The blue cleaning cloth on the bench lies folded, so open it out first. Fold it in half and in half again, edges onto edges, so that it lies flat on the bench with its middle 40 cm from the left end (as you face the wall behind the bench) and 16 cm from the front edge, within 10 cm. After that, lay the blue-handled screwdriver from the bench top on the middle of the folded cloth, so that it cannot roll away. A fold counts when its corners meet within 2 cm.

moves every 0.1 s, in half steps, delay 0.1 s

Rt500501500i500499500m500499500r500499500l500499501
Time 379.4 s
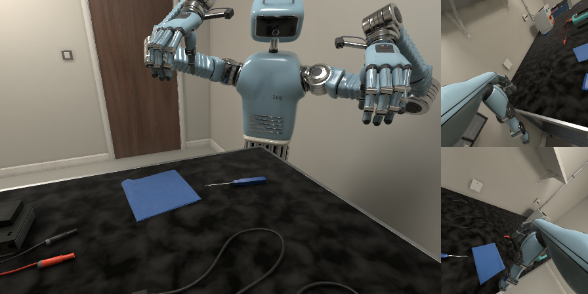C522 R477512406500600500465500406108t516523626i525655627m507655627r489656622l472656603e443504489 L584529383500600500535500594108t516477626i525345627m506345627r489344622l472344603e652531439

R510504498500498500500t500502501i500498501r500498500
R523510493500494500500t500509502i500493503m500496501r500494500l500497503
R545522483500484500500t500507501i500490500m500495500r500495500
R567532474500474500500t500506501i500491499m500494500r500494500l501497502
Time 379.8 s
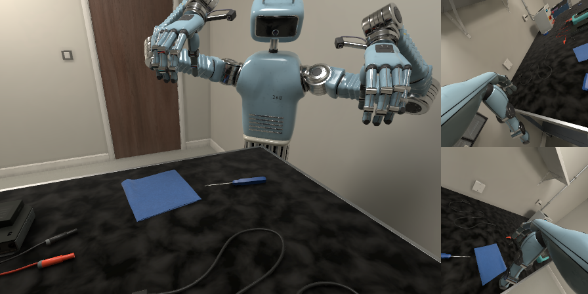C522 R481514405500600500468500405108t516528628i525651629m507653628r489652622l472654605e444504488 L584529383500600500535500594108t516477626i525345627m506345627r489344622l472344603e652531439

R583540468500468500500t500511499i500492498m500489499r500488500l501487501
R588542466500466500500t500512500i500490499m500488500r500488500l500488500
R591544465500466500500i500488500m500488500r500488500l499490498 L499498502
R591544465498466499500i500488500m500488500r500488500l499491498 L499498502
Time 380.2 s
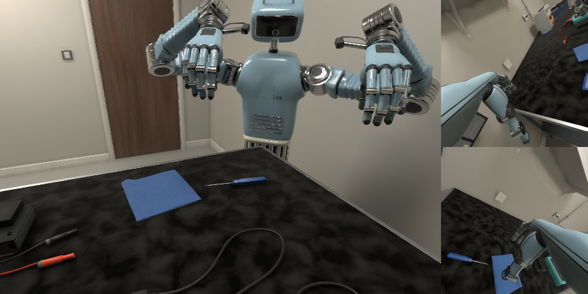C522 R499522398500600501492501400082t516540628i525638627m506640627r489639622l473640607e448509480 L584530383500600500535500594108t516477626i525345627m506345627r489344622l472344603e652531439

R590544467498466499500i500488500m500488500r500488500l500489500
R587542469498466499500t500504498i500488500m500488500r500488500l500488500e529524465
R572534473499472497500t500505499i500489500m500488500r500489500l500488500
R549522481499482497500t500511500i500495500m500495500r500495500l500495500
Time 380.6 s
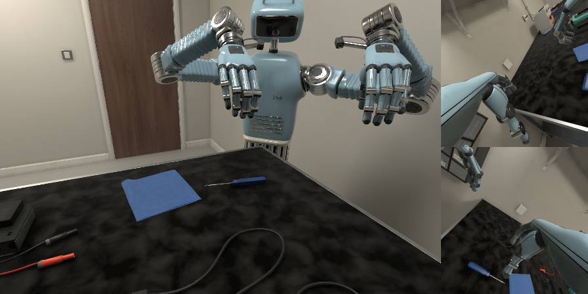C522 R518532391499600500517500402064t516543628i525622627m506625627r489624622l472627606e455515471 L584529383500600500535500594108t516477626i525345627m506345627r489344622l472344603e652531439

R525512489500492500500t500512500i500497500m500495500r500496500l500496500
Rt500512499m500497500r500498500l500498500
R502498501t500502500i500497500m500498500
R499498502498500499500t500510500i499491499m500494499
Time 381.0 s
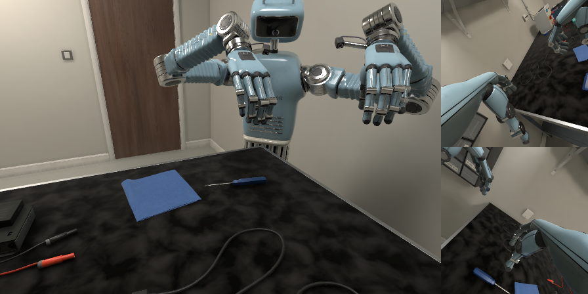C522 R523534389499600501523501403045t516557627i525618627m506619627r489619622l472621606e458517467 L584529383500600500535500594108t516477626i525345627m506345627r489344622l472344603e652531439

Rt500504500i500498500m500499500
Rt500514499i500494500m500496500
Rt500499500i501505501m500502501
R500502500 L500502500
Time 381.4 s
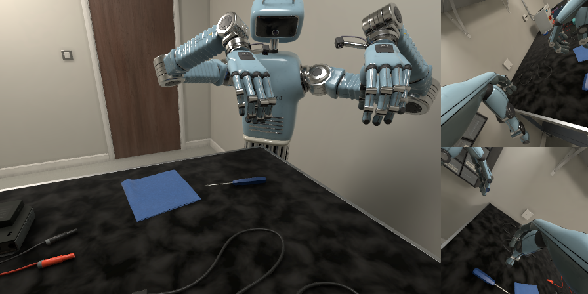C522 R523534389500600500523500403031t516566627i525612627m506615627r489618622l472621606e458517468 L584529383500600500535500594108t516477626i525345627m506345627r489344622l472344603e652531439

R500510500t500494500m500502500e503520495 L500510500e504506502
R500526500e503544488 L500524500e506516501
R498542499503500499500e501560483 L499538497e507528499
R497550497e499570482 L499550497e507536499
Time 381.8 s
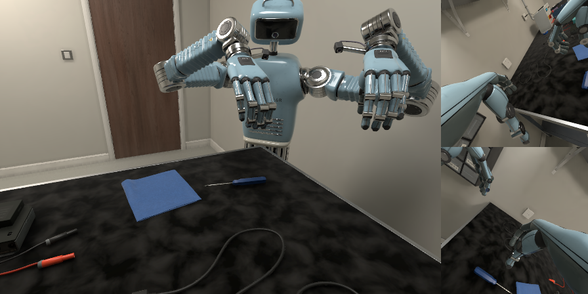C522 R523538389500600500523500403040t516561627i525617628m506617627r489618622l472621606e458522467 L584533383500600500535500594108t516477626i525345627m506345627r489344622l472344603e653533439

R500556500e499574482 L498556499e508542502
R502552501e499566484 L499552502502500501500e506540501
R500544500e498556486 L502544501e505536498
R500540500e498552486 L500538500e503534497
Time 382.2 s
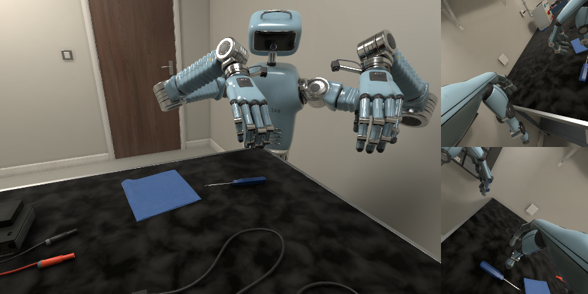C522 R523551388500600501523501403040t516561627i525617628m506617627r489618622l472621606e457540462 L583546382500600501535499594108t516477626i525345627m506345627r489344622l472344603e655544439

R499536502e498550486 L499536502e503532497
R499534502e499548484 L499534502e503532497
R499534502e499548484 L501536503e503534495
R502536501e499548482 L502536501e503534497
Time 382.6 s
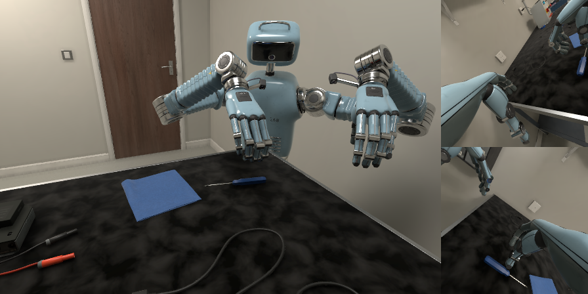C522 R523558388500600501523501403040t516561627i525617628m506617627r489618622l472621606e457549460 L583554382500600501535499594108t516477626i525345627m506345627r489344622l472344603e656549439

R503534503e500548480 L501532503498500499500e503532497
R501524503e501546478 L500524504e503528495
R500510504499500502500e503532484 L500512504e503514499
Le504502502
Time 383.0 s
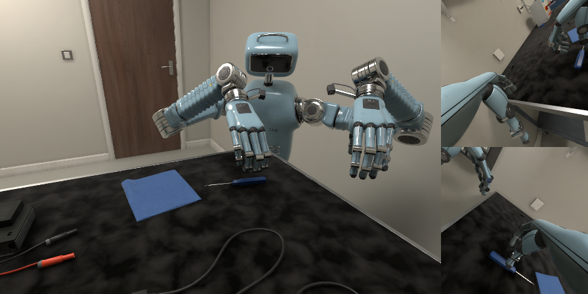C522 R523565389500600501523501403040t516561627i525617628m506617627r489618622l472621606e457559455 L583560383500600500535500594108t516477626i525345627m506345627r489344622l472344603e656557438

hold
R500502500500500500500 L500502500500500500500
hold
L499500502
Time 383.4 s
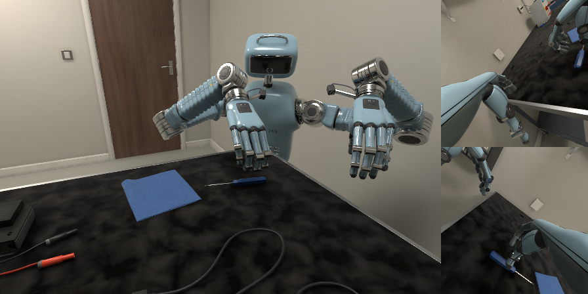C522 R523565389500600500523500403040t516561627i525617628m506617627r489618622l472621606e458561454 L584560383500600500535500594108t516477626i525345627m506345627r489344622l472344603e656557438

R499506502i500501500m500501500l500501500
R499516502
R499526502
R499532502 L500500500
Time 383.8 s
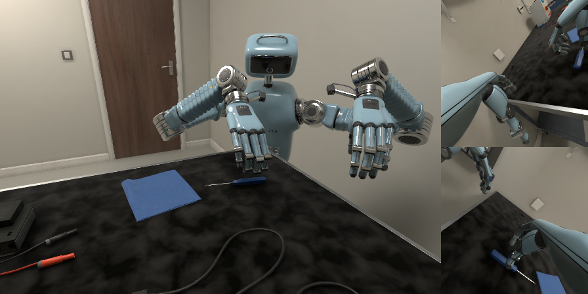C522 R523567389500600500523500403041t516561627i525618628m506618627r489618622l472621606e457562455 L584560383500600500535500594108t516477626i525345627m506345627r489344622l472344603e656557438

R499536502
R500536500
R500534500
R499528502501498498500
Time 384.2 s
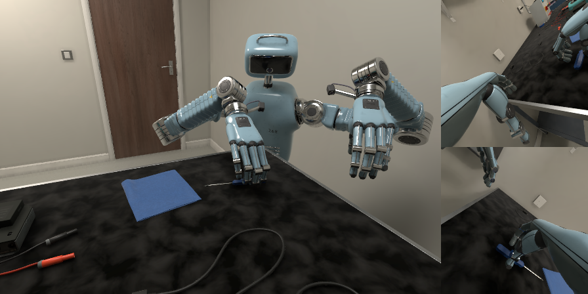C522 R523575389500600500523500403041t516560627i525618628m506618627r489618622l472622606e456567456 L584560383500600500535500594108t516477626i525345627m506345627r489344622l472344603e656557438

R499520502
R499510502500500500500
hold
hold
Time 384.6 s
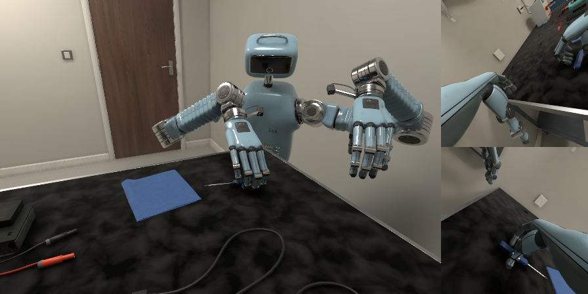C522 R523577389501600499523499403041t516560627i525618627m506618627r489618622l472622606e456570457 L584560383500600500535500594108t516477626i525345627m506345627r489344622l472344603e656557438

R499506502
Rt500505499i500495500m500495500r500495500l500495500
R500504500
Rm500495500r500495500l500495500
Rt500505500i499495500m500495500r500495500l500495500
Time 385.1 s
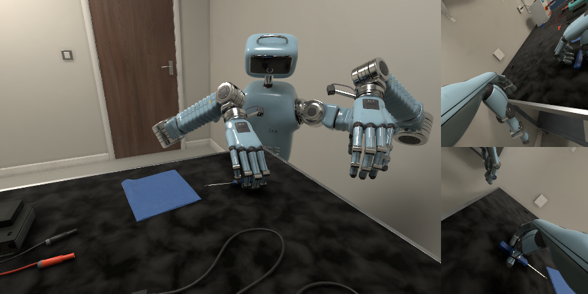C522 R523577389501600499523499403033t516565627i525616627m506614627r489614622l472617606e456570457 L584560383500600500535500594108t516477626i525345627m506345627r489344622l472344603e656557438

Rt500505501i499495501m500495500r500495500l500495500
Rt500505500i500495501m500495500r500495500l500495500
Rt500505499i500495500m500495500r500495500l500495500
Rt500504499i500495500m500495500r500495500l500495500
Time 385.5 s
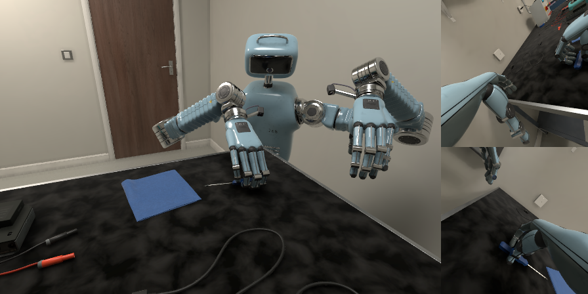C522 R523577389501600499523499403024t516571627i525613627m506608627r489608622l472611606e456570457 L584560383500600500535500594108t516477626i525345627m506345627r489344622l472344603e656557438

Ri500495500m500495500r500495500l500495500
Rt500500501i500495500m501500500r500495500l500495500
Rt500496502m500501500r500495500l500495500
Ri500495500r500495500l501495500
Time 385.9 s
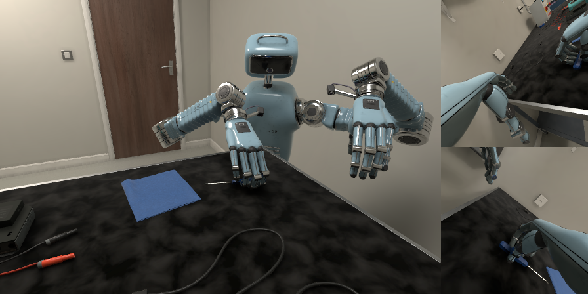C522 R523577389501600500523499403018t517573627i525609627m507605627r489602622l472605606e456570457 L584560383500600500535500594108t516477626i525345627m506345627r489344622l472344603e656557438

Ri500495501r500501500l501494500
Rt500501500i500500501r500501500l500501500
R499508502t500510497i499499499m500498499
Rt500514496i499497499m500497499r500499500
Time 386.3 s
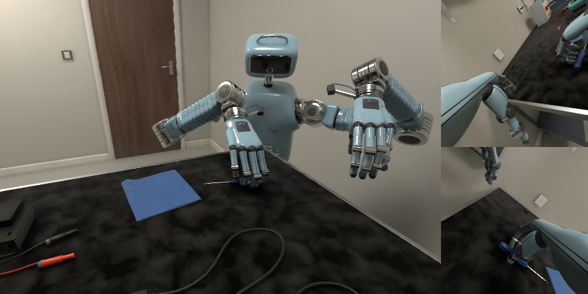C522 R523577389500600500523500403018t516571628i525605628m506606627r489601623l472601606e456569457 L584560383500600500535500594108t516477626i525345627m506345627r489344622l472344603e656557438

R500506500t501515495i499494498m500496499r500498499
R498496499t501511496
R500484500
R500464500
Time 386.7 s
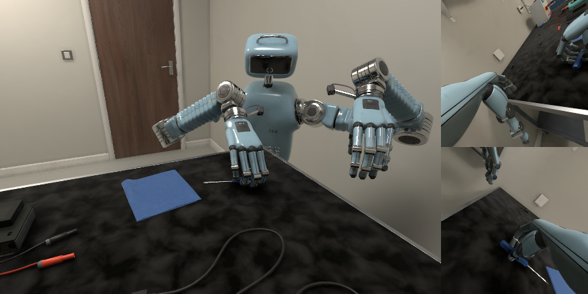C522 R523577389500600500524500403012t516577626i525606627m507605627r489602622l472603606e456569457 L584560383500600500535500594108t516477626i525345627m506345627r489344622l472344603e656557438

R500450500
R500456500
R499472502
R499486502
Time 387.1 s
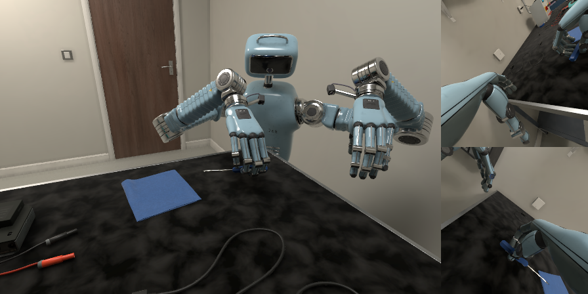C522 R523568389500600500523500403012t516577626i525606627m507605627r489602622l472603606e457564455 L584560383500600500535500594108t516477626i525345627m506345627r489344622l472344603e656557438

hold
hold
hold
R494500513
R487502527498496499500
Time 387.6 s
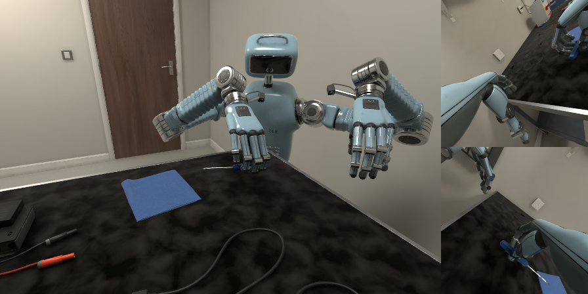C522 R523567389500600500523500403012t516577626i525606627m507605627r489602622l472603606e457562455 L584560383500600500535500594108t516477626i525345627m506345627r489344622l472344603e656557438

R475502550500492500500
R466504570500488500500
R460504583500488500500
R457506588502488501500
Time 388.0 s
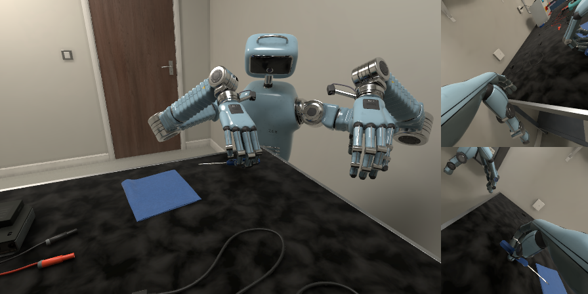C522 R518567399500600499529499404012t516577626i525606627m507605627r489602622l472603606e450565462 L584560383500600500535500594108t516477626i525345627m506345627r489344622l472344603e656557438

R455506587502486501500
R456506586502486501500
R461510579503488499500
R467516566504490500500
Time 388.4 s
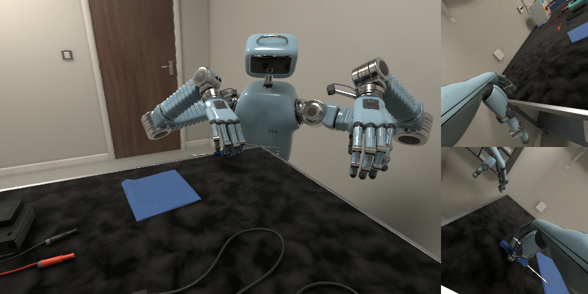C522 R508569418500600499538499407012t516577626i525606627m507605627r489602622l472603606e438569477 L583560383500600500535500594108t516477626i525345627m506345627r489344622l472344603e656557438

R481524542504492502500
R492532518
R498532504
R500526500
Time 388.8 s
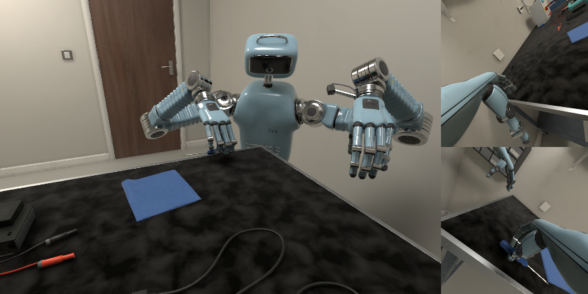C522 R504574427500600500542500409012t516577626i525606627m507605627r489602622l472603606e434574489 L583560383500600500535500594108t516477626i525345627m506345627r489344622l472344603e656557438

R499516502t500508497
hold
hold
Rt500506498i499495499 L486502498500504500500r500502500l500501501
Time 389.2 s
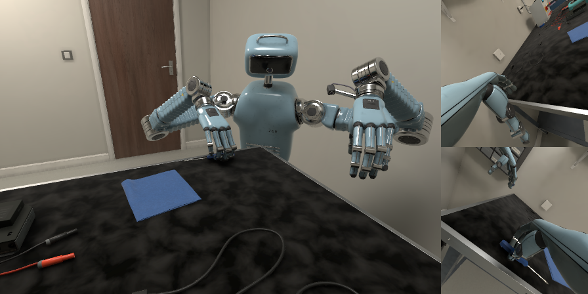C522 R504577427500600500543500410012t516577626i525606627m507605627r489602622l472603606e434576490 L584560383500600500535500594108t516477626i525345627m506345627r489344622l472344603e657557438

R500500500t500502500i500498500m500499500r500499500 L469502497500506500500t500496501i500504501m500502500r500504500l500502502
R500486500t500499500i500501500m500501500r500501500l500501500 L454502494500508500500t500496500i500505500m500504500r500504500
R498470499500502500500 L446502493500510500500t500494501i500504501m500502500r500504500l500502502
R494456495498506499500t500498499i500503500m500503500r500503500l500503500 L442502493499512502500t500486502i499509503m500506501r500504500l500503502
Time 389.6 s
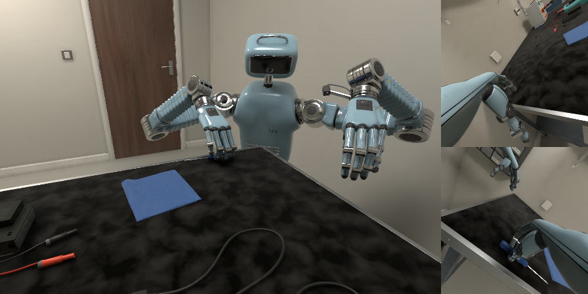C522 R504576427500600500543500410014t516576627i525607627m507605627r489602622l472604606e434575490 L578561382500600500539500592108t516474627i525348628m506347627r489348622l472346605e655553436

R485454489500512500500t500497500i500503500m500503500r500503500l500504500 L440504492499514502500t500497499i500504499m500505500r500505500l500504501
R470470480500522500500t500493502i500510500m500510500r500513500l500514500 L442504493499512502500t500499501i500502499r500504500l500504500
R459488470500530500500t500492500i500505500m500504500r500508500l500509500 L442504493499512502500t500502501i501500498m500504500r500505500l500504499
R454498466500534500500t500495500m500504500r500507500l500508500 L441504495500512500500t500497500i500504500m500505500r500504500l500503499
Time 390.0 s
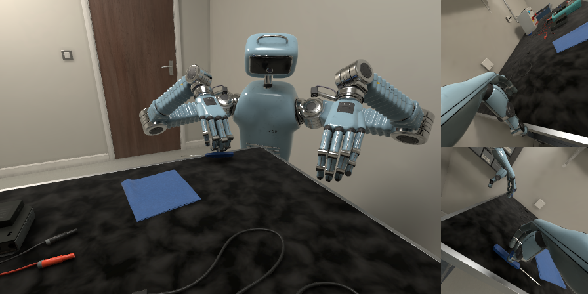C522 R500568425500600500533500406022t516572627i525612627m507610627r489607623l472610606e433568487 L565561380500600500547500588098t516468627i524354628m506352627r489353622l472351607e647553428

R455500464498536499500t500497499i500498500r500501500l501502500 L442504493500512500500t500495499i500504500m500505500r500505500l500505500
R454500466498536499500t499493501 L442504491499512502500t500496498i500504500m500505500r500504500
R456498467500536500500t500499499i500498500m500499500r500499500l500499500 L442504493499512502500t500493499i500504500m500505500r500505500l500505500
R454500466499536502500l500499500 L442504493499512502500t500497499i500504500m500505500r500504500
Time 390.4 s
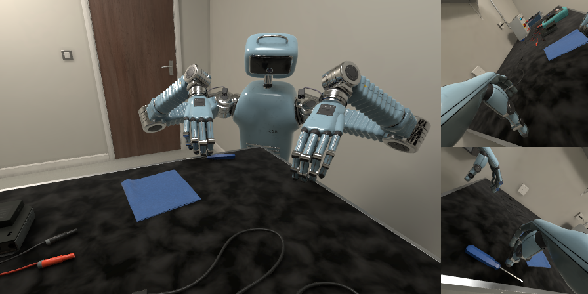C522 R490568417501600500507500400033t516564629i525614627m507614627r489614623l473617606e433565487 L552562379500600500555499584092t516466628i525358628m506358627r489359622l472357606e637556419

R454502466499534502500t501504498i500498500m500498500l500498500 L442504493499512502500t500493500i500504500m500505500r500505500l500504500
R454500466500534500500r500499500 L443504494500512500500t500506499i500504500m500505500r500504500l500503500
R456500467500536500500t500502499i500498500m500498500r500498500l500498500e503474488 L444504492498512499500t500506499i500504500m500505500r500505500l500505500
R457500465499536502500e503472488 L442504493499512502500i500505500m500505500r500504500
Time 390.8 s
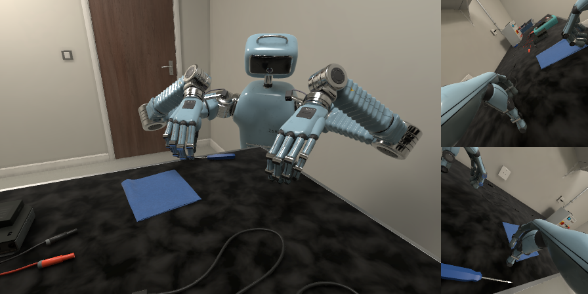C522 R480568409501600500481501402030t516566626i525612627m507612627r489613623l472615606e435563483 L539563377501600501562499578080t516460627i525363628m506364627r489364622l473362606e626558413

R454498466497534501500i500499500m499500500r500498500l500498500e506474487 L442502493499512502500i500505500m500505500r500505500l500504500
R454500466499534502500t500503500i500498500m500499500e508474484 L443502494499512502500i500505500m500505500r500504500l500504500
R456500467499534502500t500499500i500499500m501500500r500499500e507470485 L443504494499512502500i500505500m500505500r500505500l500504500
R465500471497530501500t500503500i500498500m500499500e510476483 L442504493499512502500i500505500m500504500r500504500l500504500
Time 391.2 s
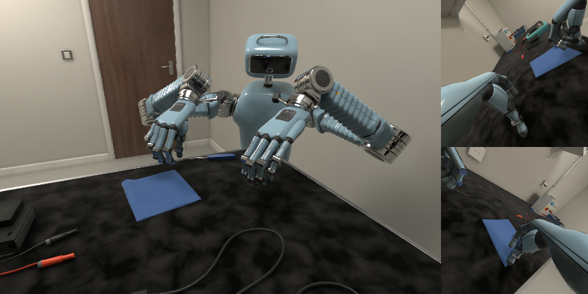C522 R469568400500600501452501412025t516569626i525610627m506611627r489611623l472613606e436555479 L525564375500600500570499571080t516467627i525369628m506371627r489370622l473368606e614559408

R471500478498524499500t500499500i500499500m500499500 L442504493499512502500i500505500m500505500r500505500l500504500
R483500488500512500500t500501500 L443504494499512502500i500505500m500504500r500504500l500504500
Rt500499500m500499500 L443504494498512499500i500505500m500505500r500505500l500505500
L443502494498512499500i500505500m500504500r500504500l500505500
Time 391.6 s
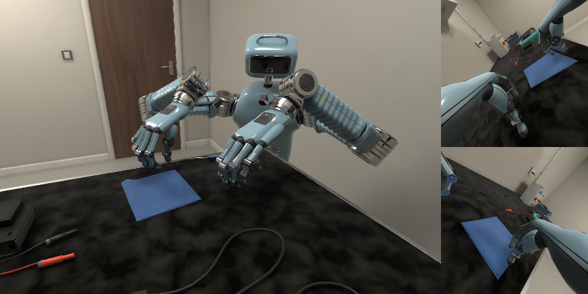C522 R463568396501600500440501420024t516569626i525609628m506610627r489610623l472613606e438553477 L514566373500600501576500565075t516467627i525375627m506376627r489375622l473372606e606560407

L442504493499512502500t500497501i500502500m500501500r500505500l500505500
L442504491499512502500t500488502i500507499m500503499r500504500l500504500
L443504494499510502500t500490501i500505500m500505500r500505500l500505500
L443504494499510502500t500492500i500505500r500505500l500504500
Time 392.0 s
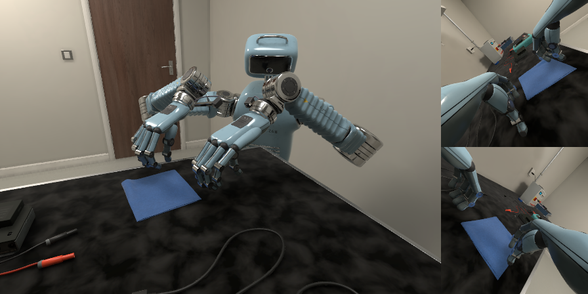C522 R464568396500600500440500420024t516569626i525609628m506610627r489610623l472613606e438553477 L501566371501600500582499558067t516464627i525380627m506380627r489381622l473378606e595559405

L443504494499512502500t500490500i500505501m500505501r500505500l500505500
L443502494499512502500t500489500i500505500m500505500r500504500l500504500
L443504494497512501500t500488500i500505500m500505500r500505500l500505500
L452502494497510501500t500488499m500504500l500503500
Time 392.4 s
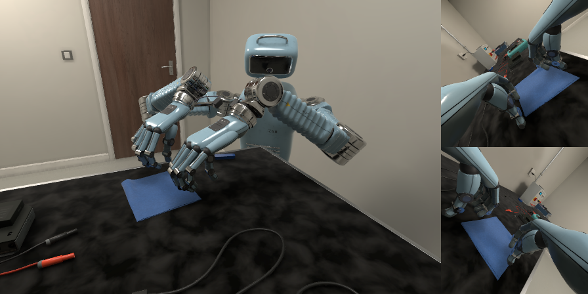C522 R464568396500600500440500420024t516569626i525609628m506610627r489610623l472613606e438553477 L488567370500600501586499550047t516451628i525387628m506386628r489387622l472384606e584558406

L465502495499506502500t500488499i500502500
L481500498t500488499
Lt500496500i500504499m500503499
Lt501489499i499509498m500505499
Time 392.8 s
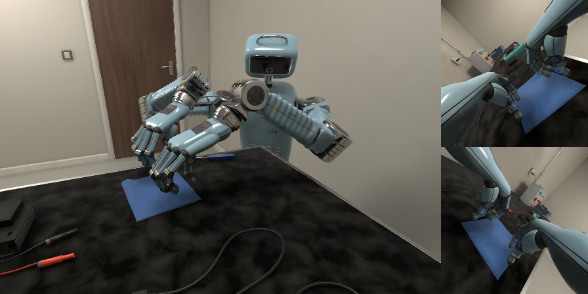C522 R464568396500600500440500420024t516569626i525609628m506610627r489610623l472613606e438553477 L480568369500600500589500546029t516436627i525390627m506390627r489390622l472387606e576557407

L502498501500500500500t500494499i500501500m500501500
L502500501t500498499i500497501m500498500
R500500500i500501500m500501500
R498510499 L500510500
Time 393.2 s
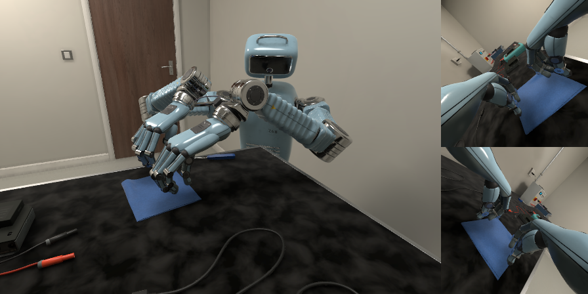C522 R464568396500600500440500420024t516569626i525609628m506610627r489610623l472613606e438553477 L480568369500600500589500546019t516429626i524393627m506392627r489390622l472387606e576557407

R497522501 L500520500
R497530501 L497530501
R497532501 L497534501
R498530499 L499532502
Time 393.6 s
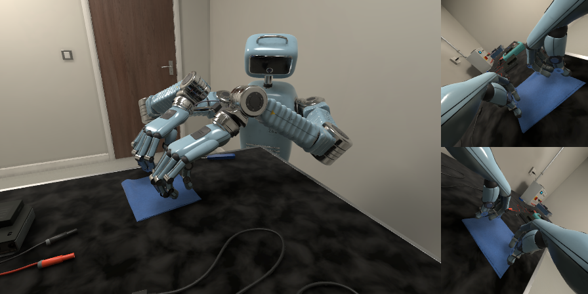C522 R463573396500600500441500420025t516569626i525610627m506610627r489610623l472613606e437556478 L480573369500600500589500546024t516431626i524391627m506391627r489390622l472387606e577561407

R500526500 L500526500
R502514501 L500512500
R501506503t500499500
Lt500499500i500501500r500506500l500506500
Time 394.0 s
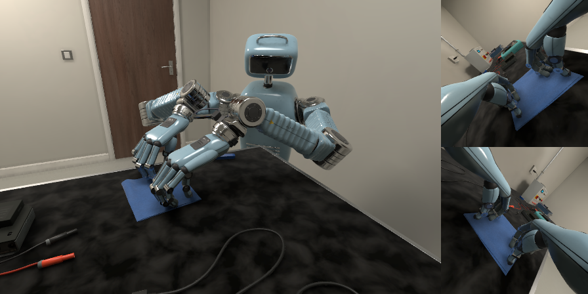C522 R463577396500600499440500420025t516569626i525610627m506610627r489610623l472613606e436558479 L479577369500600500589500546024t516431626i524392627m506391627r489390622l472387606e578563407

Lt500496500i500504500m500502500
Rt500501502i500495500m500495500r500495500l500495500 Lt501492499i500506499m500503500
Rt500504500 Lt501488498i499509499m500505500r500502500l500503500
Rt500506500m500495500r500495500l500495500 Lt501489498i499508499m500505500r500502500
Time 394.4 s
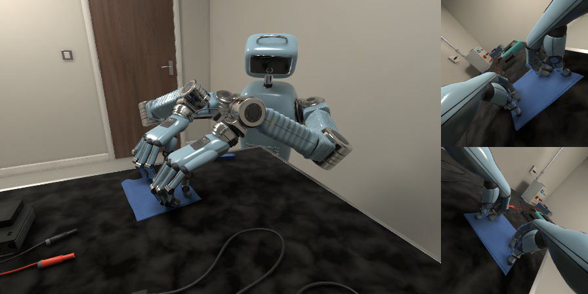C522 R463577396500600499440499420025t516568627i525610627m506610627r489609623l472612606e436558479 L479577369500600500589500546018t516427626i524394627m506392627r489396622l472393606e577563407

Ri500495500m500495500r500495500l500495500 Lt500492498i500506499m500505499r500503500l500503500
Ri500495500m500495500r500495500l500495500 Lt500493496i500508499m500508499r500507500l500507500
Ri500495500m500495500r500495500l500495500
Ri500495500m500495500r500495500l500495500 Lt500496497
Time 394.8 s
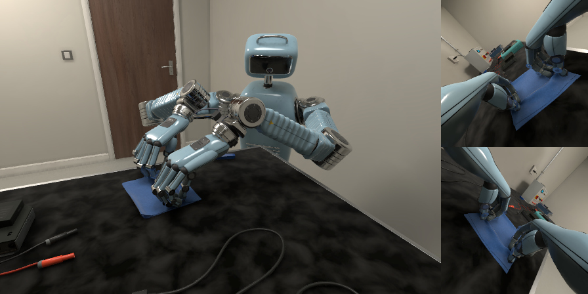C522 R463577396500600499440500420013t516574627i525603627m506603627r489602623l472604606e436558479 L479577369500600500589500546000t517415624i524402626m506400626r489401622l472398606e577563407

Rt500503499i500495500m500495500r500495500l500495500 Lt500496498i499506499m500503500r500503500l500502500
Rt500502499i500495500m500495500r500495500l500495500 Li499506499l500502500
Ri500495500m500495500r500495500l500495500 L500502500t501496499
R498506499i500495500m500495500r500495500l500495500
